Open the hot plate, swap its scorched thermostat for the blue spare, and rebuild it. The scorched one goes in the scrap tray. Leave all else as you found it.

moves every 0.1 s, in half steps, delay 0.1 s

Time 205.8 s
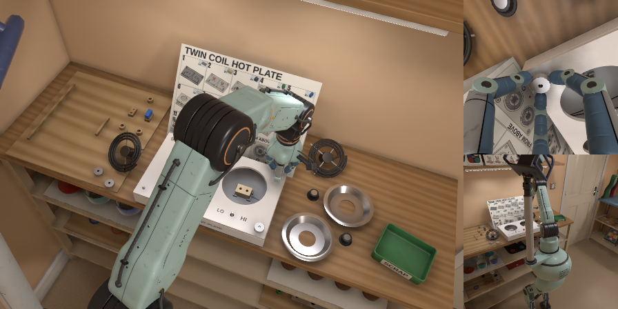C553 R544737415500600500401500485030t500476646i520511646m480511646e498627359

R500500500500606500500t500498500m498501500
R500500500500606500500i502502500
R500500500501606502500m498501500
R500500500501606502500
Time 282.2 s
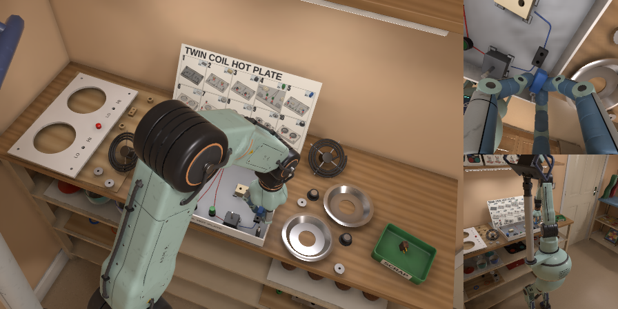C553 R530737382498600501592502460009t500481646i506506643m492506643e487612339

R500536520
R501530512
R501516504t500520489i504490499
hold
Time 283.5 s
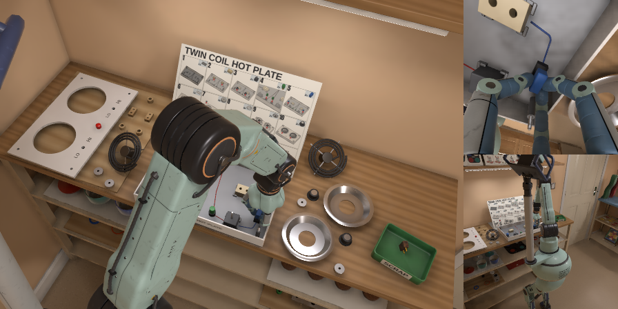C553 R530746385498600501591502459009t500482646i506506643m492506643e491616345

hold
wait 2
R500502500
R500504500
R500508500
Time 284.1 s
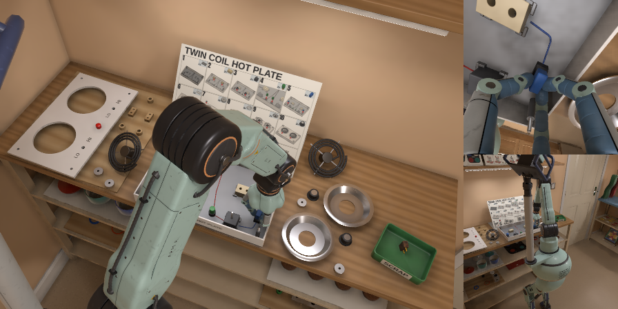C553 R530747385498600501591502459009t500482646i506506643m492506643e492617346

R500508500
R500508500t500519490m501487496
R500508500t500521488i503489498m503486494
Rt500523487i501487497m505484493
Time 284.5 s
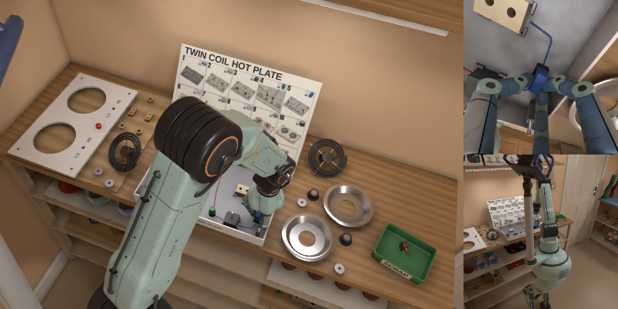C553 R530748385498600501591502459009t500482646i506506642m492506643e492617347

Rt500524486i499486496m507483491
hold
Ri500486496m506482491
hold
R500504500
R500502500
R500500500t500525485i501486497m505482492
R500498500
R500496500
Rt500519490i504490499m501487496
Rt500520489i502489498m503486494
R500498500t500522487i500487496m505484492
Rt500519490i497494497m507491494
Rt500507497i500497499m502496498
R500496500t500499500i501501500m499501500
Rt500496500i503501500m497501500
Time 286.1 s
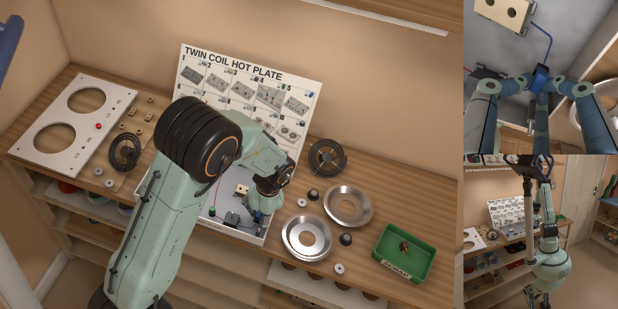C553 R530748385498600501591502459009t500482646i506506643m493507644e492617346

R500492500t500495499i505502500m495502500
R500474500t500492500i514506503m487505502
R500456500t500495501i517508504m485506503
R499448498t500498501i513505503m490504502
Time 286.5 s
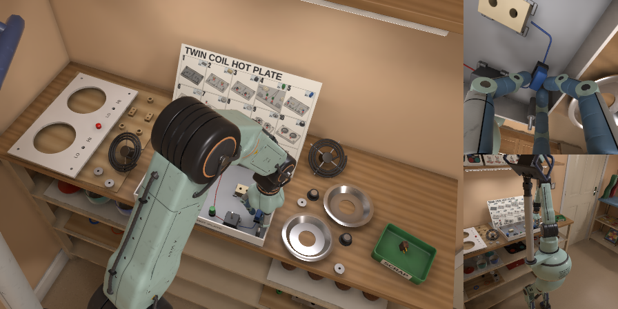C553 R530745385498600501591502460021t500476646i511508643m487509644e491616345

R499450498i506502501
R500468500
hold
hold
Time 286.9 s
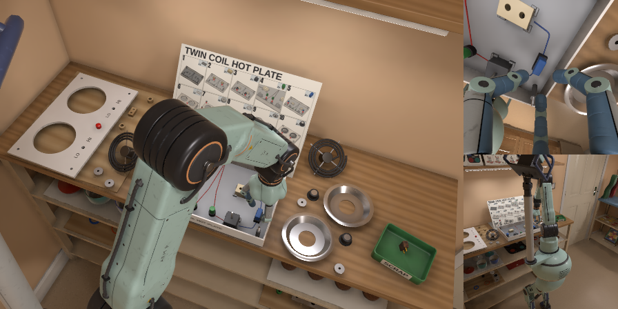C553 R530735385498600501591502459037t500473647i523513646m477513646e486612340

Ri500500501
R497500500500498500500t500493500i505503501m494503501
R482496506500488500500t500482500i516509500m484509500
R459490515500476500500t500471500i525515500m474515500
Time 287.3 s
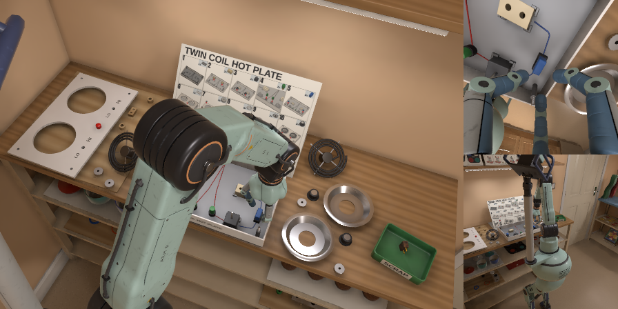C553 R530735385498600501592502460039t500472647i524514647m477514646e486612340

R428482527502456499500t500465500i532519500m468518500
R406476534502440499500t500470500i529517500m471517500
R391472537500434500500t500480499
R387472538501430502500
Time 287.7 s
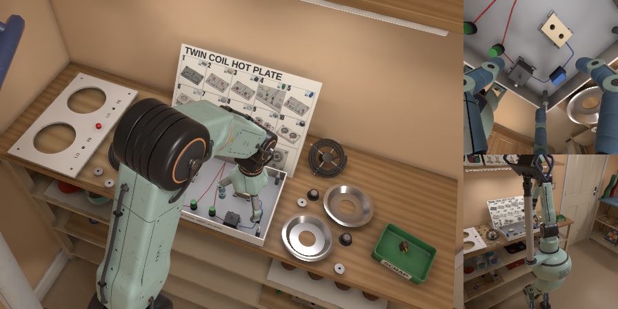C553 R516732390499600501599501490114t500435647i556532648m444532648e479610338

R388474539501430502500
R387474542501428502500t500499500
R389480548501428502500
R391488554501428502500
